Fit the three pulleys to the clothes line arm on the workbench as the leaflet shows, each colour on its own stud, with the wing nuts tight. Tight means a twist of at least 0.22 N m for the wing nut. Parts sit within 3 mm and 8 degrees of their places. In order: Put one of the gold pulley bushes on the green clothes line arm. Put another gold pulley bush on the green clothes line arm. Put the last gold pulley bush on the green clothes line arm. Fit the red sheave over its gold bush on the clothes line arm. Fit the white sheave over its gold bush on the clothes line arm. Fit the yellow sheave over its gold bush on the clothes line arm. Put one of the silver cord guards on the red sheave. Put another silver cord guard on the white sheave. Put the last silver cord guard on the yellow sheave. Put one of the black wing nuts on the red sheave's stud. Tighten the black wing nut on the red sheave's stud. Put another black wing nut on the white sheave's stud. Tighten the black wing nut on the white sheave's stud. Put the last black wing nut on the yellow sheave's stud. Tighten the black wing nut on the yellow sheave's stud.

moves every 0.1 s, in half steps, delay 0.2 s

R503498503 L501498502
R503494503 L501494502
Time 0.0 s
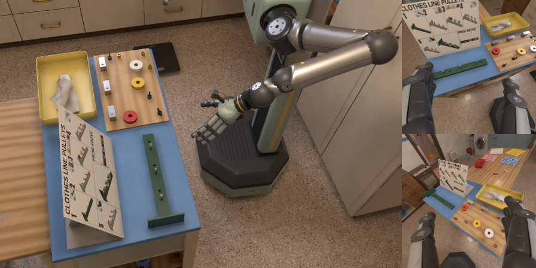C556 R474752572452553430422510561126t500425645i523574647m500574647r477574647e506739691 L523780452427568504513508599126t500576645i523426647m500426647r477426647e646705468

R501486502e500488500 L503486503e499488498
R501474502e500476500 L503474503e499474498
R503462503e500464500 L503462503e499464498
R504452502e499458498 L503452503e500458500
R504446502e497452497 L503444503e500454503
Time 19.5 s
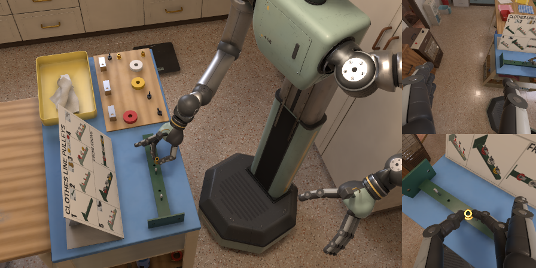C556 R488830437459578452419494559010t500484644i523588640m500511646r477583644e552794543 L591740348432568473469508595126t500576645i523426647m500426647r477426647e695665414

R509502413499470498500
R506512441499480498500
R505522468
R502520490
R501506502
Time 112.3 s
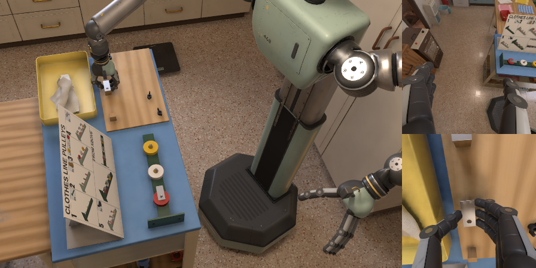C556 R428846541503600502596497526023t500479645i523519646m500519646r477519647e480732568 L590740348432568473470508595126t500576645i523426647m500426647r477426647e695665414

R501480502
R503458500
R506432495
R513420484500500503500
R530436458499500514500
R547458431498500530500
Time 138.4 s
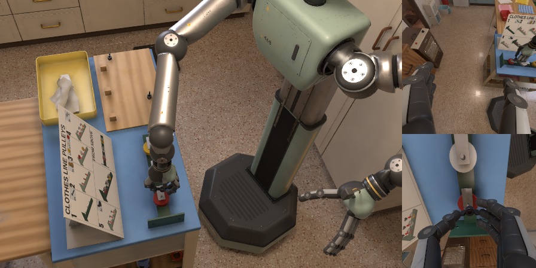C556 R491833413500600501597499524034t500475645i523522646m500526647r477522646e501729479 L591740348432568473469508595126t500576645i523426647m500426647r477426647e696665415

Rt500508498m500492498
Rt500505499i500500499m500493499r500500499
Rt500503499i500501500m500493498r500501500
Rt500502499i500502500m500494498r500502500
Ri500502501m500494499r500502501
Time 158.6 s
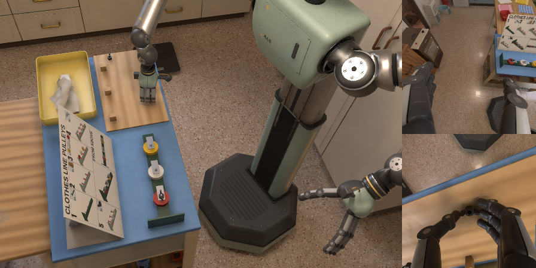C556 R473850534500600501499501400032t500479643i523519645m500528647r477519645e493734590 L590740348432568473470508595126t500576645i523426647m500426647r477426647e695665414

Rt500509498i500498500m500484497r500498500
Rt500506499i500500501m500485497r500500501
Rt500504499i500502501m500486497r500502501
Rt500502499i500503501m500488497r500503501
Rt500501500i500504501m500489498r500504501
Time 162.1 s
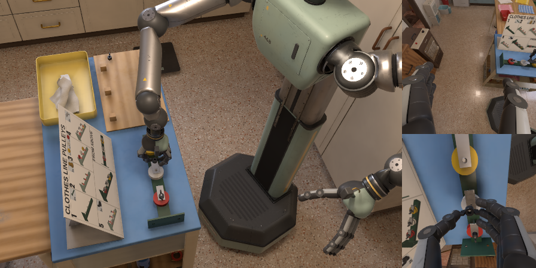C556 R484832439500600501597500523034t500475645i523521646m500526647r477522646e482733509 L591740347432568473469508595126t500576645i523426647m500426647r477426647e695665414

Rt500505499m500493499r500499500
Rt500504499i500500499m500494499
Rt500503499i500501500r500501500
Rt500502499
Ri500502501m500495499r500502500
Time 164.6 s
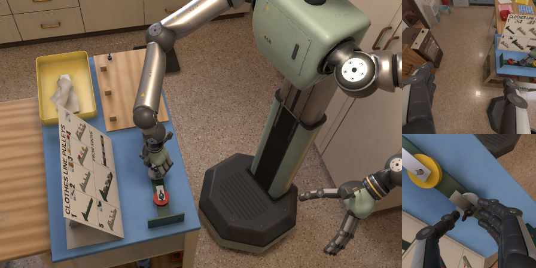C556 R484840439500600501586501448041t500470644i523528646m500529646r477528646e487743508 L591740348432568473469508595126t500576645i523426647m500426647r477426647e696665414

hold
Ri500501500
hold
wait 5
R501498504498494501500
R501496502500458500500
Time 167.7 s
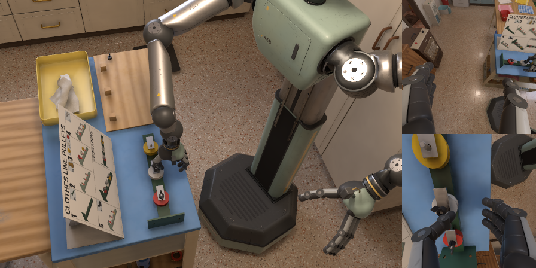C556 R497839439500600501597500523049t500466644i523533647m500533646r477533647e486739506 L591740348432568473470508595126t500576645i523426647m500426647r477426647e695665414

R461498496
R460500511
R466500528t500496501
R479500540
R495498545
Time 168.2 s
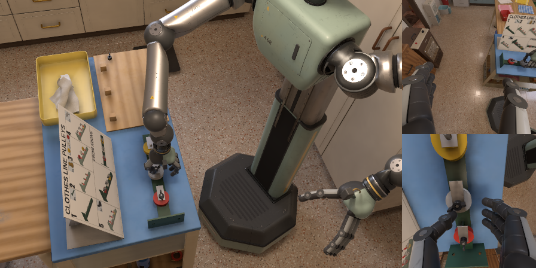C556 R489839439500600501597500524048t500467645i523533647m500533646r477533647e485738506 L591740348432568473469508595126t500576645i523426647m500426647r477426647e696665414

R512500544t500497500
R528500534
R536500519t500500499
R541500503t500502499
R537500488t500504499
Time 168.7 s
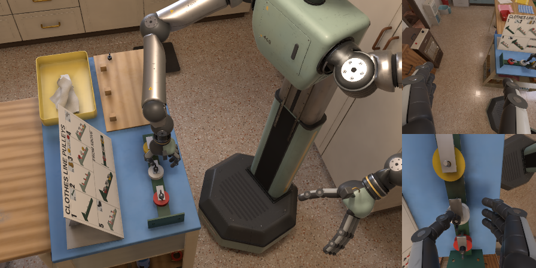C556 R492840447500600500597500523054t500461646i523533647m500533646r477533647e482739514 L591740348432568473470508595126t500576645i523426647m500426647r477426647e696665415

R530498473t500505499
R518498465t500506499
R501498460
R484500464t500503500
R470498475
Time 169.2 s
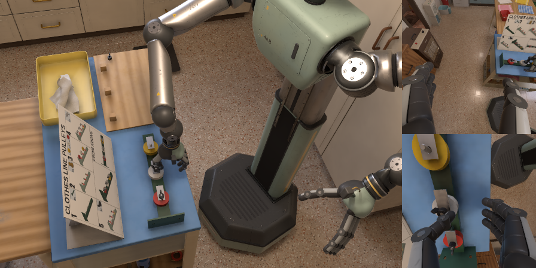C556 R497840439500600501597500523048t500467644i523533647m500533646r477533647e486740507 L591740348432568473469508595126t500576645i523426647m500426647r477426647e695665414

R462498492t500499501
R459498510t500497501
R465500526t500496501
R476500537t500495501
R491500543t500494501
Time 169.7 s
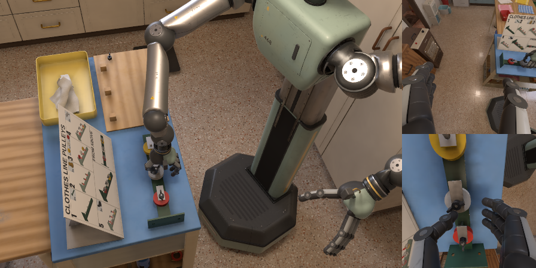C556 R489840439500600500597500524047t500469645i523533647m500533646r477533647e485738506 L591740348432568473469508595126t500576645i523426647m500426647r477426647e696665414

R510500544
R525498537
R535498521
R541500506
R538500490t500503500
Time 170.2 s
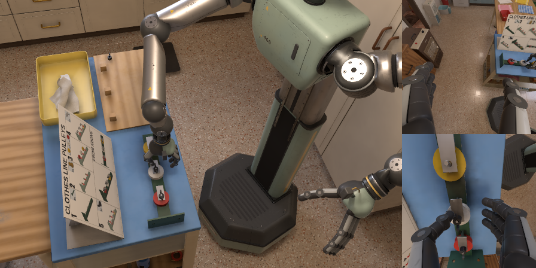C556 R492840447500600500597500524054t500461646i523533647m500533646r477533647e482739514 L590740348432568473470508595126t500576645i523426647m500426647r477426647e695665415

R534500478t500504500
R519500466t500505499
R504498458t500505499
R487498462
R472498471
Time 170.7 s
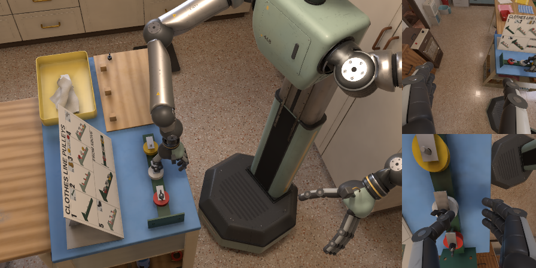C556 R498840440500600501597500523048t500467645i523533647m500533646r477533647e486740507 L591740348432568473469508595126t500576645i523426647m500426647r477426647e695665414

R463498489
R461498506t500497501
R465500523
R472500535t500495501e485492525
R488498543e482492532
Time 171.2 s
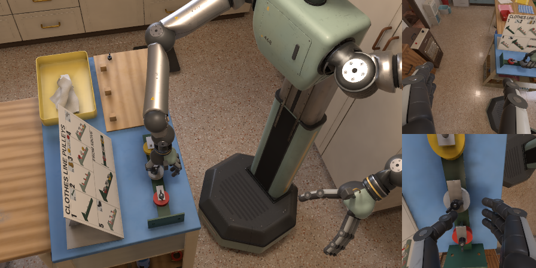C556 R489840439500600501597500524047t500468645i523533647m500533646r477533647e486739506 L591740348432568473469508595126t500576645i523426647m500426647r477426647e696665414

R504498546t500496500
R522500536
R534500526
R540498509
R539500494t500503500
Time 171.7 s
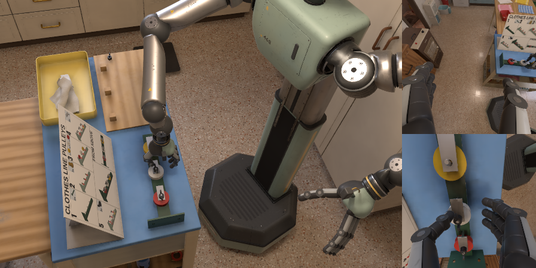C556 R493840447500600501597500523054t500461645i523533647m500533646r477533647e482739514 L590740348432568473470508595126t500576645i523426647m500426647r477426647e696665414

R534500478t500504500
R522500467t500505500
R505498462t500505500
R490498462t500504500
R473498470
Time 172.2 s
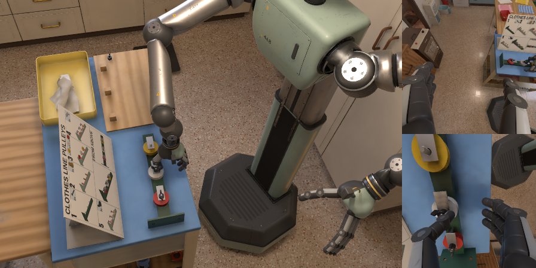C556 R498840441500600501597500523050t500466645i523533647m500533646r477533647e485740507 L591740348432568473469508595126t500576645i523426647m500426647r477426647e695665414

R463498486
R460498501
R463498515t500497500
R475500517t500496500
Rt500495500
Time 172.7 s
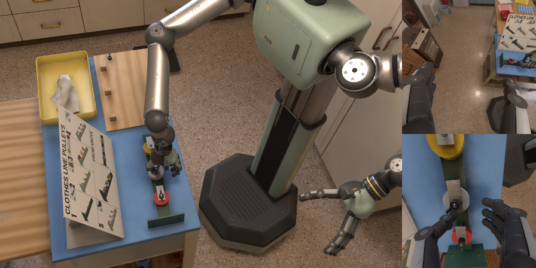C556 R490840438500600501597500523046t500470645i523533647m500533646r477533647e486738505 L591740348432568473469508595126t500576645i523426647m500426647r477426647e696665414

R499498506t500495500
Rt500495500
hold
Rt500501500i500498500m500499500r500498500
R497498503500508500500t500506500i500495500m500495500r500495500
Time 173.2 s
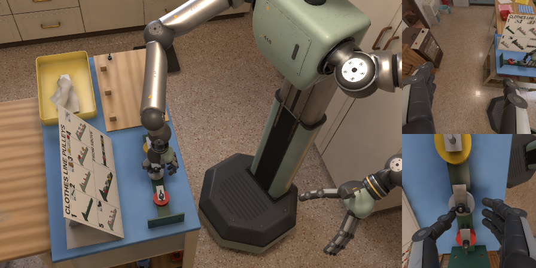C556 R489840439500600501597500524050t500465645i523533647m500533646r477533647e485738506 L591740348432568473469508595126t500576645i523426647m500426647r477426647e696665414

R493500501500516500500t500510500i500493500m500494500r500493500
R492500499500518500500t500512500i500491500m500491500r500491500
R493500501500516500500t500512500i500490500m500490500r500489500
R494500499500510500500t500512500i500489500m500488500r500488500
R494498499t500503500i500499500m500499500r500499500
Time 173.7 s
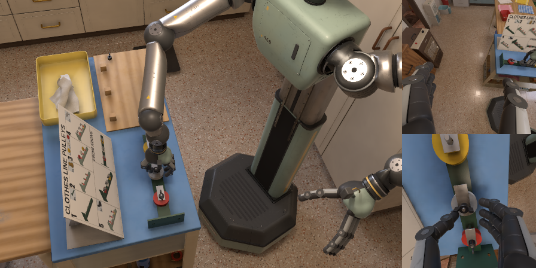C556 R486841438500600501599500511030t500475645i523522647m500523646r477522647e486739505 L591740348432568473470508595126t500576645i523426647m500426647r477426647e695665414

R494498499t500509497i500495498m500496499r500495498
R493498501498506501500t500518493i500490497m500491497r500490497
R492498499498532501500t500520492i500488497m500489497r500488497
R491498502500558500500t500510497i500494499m500493499r500494499
R493500503499570498500t500505499i500496499m500496499r500497499
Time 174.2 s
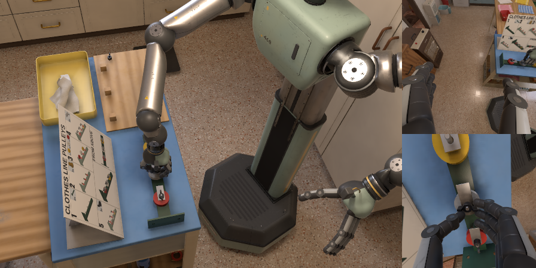C556 R484840437499600501600501494002t500493640i523511644m500512644r477510644e486739504 L591740348432568473469508595126t500576645i523426647m500426647r477426647e696665415

R495500507499574498500t500503500i500498500m500498500r500498500
R495500507500576500500
R496500508500574500500t500501500r500499500
R496500508500576500500t500499500i500499500m500500501r500501500
R496500508500576500500t500498501i500501501m500501501r500502501e498498501
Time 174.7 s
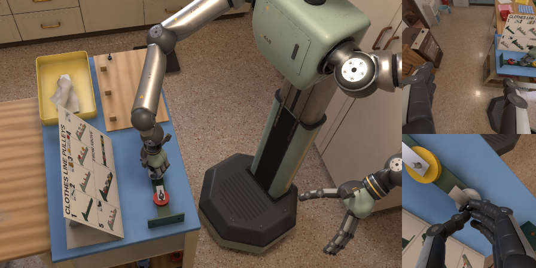C556 R482840438500600501573501432000t500494641i523510645m500510644r477508644e488744506 L591740348432568473470508595126t500576645i523426647m500426647r477426647e696665414

R499500508500574500500t500495502i500502501m500502501r500503501e497494500
R498500510500574500500t500494502i500503501m500503500r500504501e497496503
R498500510499574498500t500494503m500502501r500503501e498500507
R498500510498568501500i500502501e501506507
R501498507498544501500m500500501e501506504
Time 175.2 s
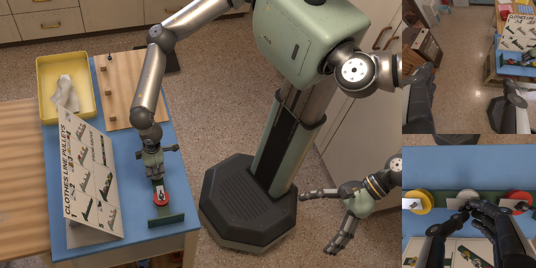C556 R482840439500600501519501402005t500491642i523511645m500513645r477512645e487744507 L591740348432568473469508595126t500576645i523426647m500426647r477426647e696665414

hold
R500498503
R500498503500500500500
R500498503500504500500t500498501
R500498503500524500500i500501501m500501500r500501501e499492496
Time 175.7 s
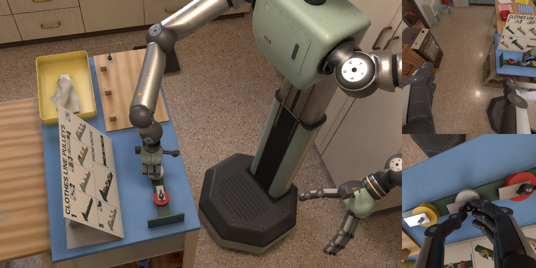C556 R482840440500600501499501400008t500488644i523512646m500513646r477512646e487744508 L591740348432568473469508595126t500576645i523426647m500426647r477426647e696665414

R499500506500544500500
R501498507500554500500e498498501
R502500509500554500500i500502500e497494505
R502498509500554500500t500499500e497496503
R502498509499552498500e498498504
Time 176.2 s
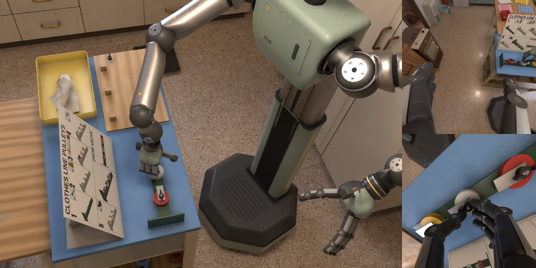C556 R482841441500600501458501409010t500486644i523512646m500514646r477514647e486743509 L591740348432568473470508595126t500576645i523426647m500426647r477426647e696665414

R502498506499534498500e498498501
hold
hold
R500498503
hold
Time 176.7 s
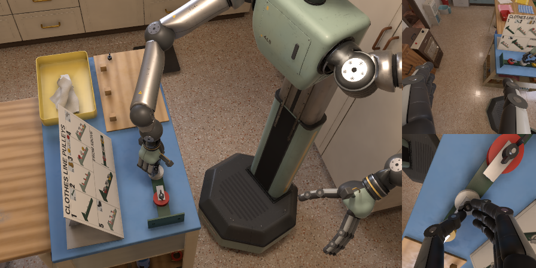C556 R482840441500600501440501420010t500486644i523512646m500514646r477514647e486743510 L591740348432568473470508595126t500576645i523426647m500426647r477426647e696665414

hold
hold
R499498506
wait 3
R501498504500524500500
R502498506500546500500e499496498
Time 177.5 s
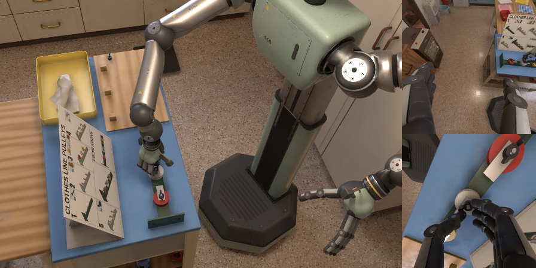C556 R482840442500600501439501421010t500486644i523513646m500514646r477514647e486743510 L591740348432568473469508595126t500576645i523426647m500426647r477426647e696665414

R503500507500554500500
R503498507498556501500
R503498507500556500500t500499500
R503498507500552500500
R504498505500532500500t500499501i500502501
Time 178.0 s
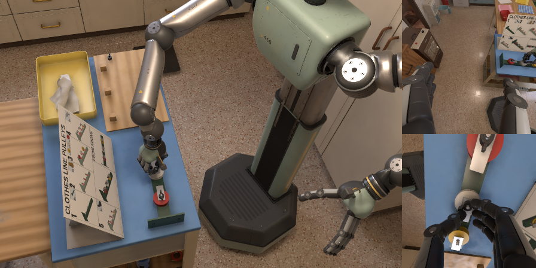C556 R483840443500600501408500461011t500485644i523512646m500514646r477514647e486745511 L591740348432568473470508595126t500576645i523426647m500426647r477426647e696665414

R501500504
Ri500503501
hold
R500498503500498500500t500498500i500505501m500502500r500502500
R498498501500482500500t500495500i500509501m500505500r500505500
R497498503500470500500t500491500i500514501m500508500r500509500e495486494
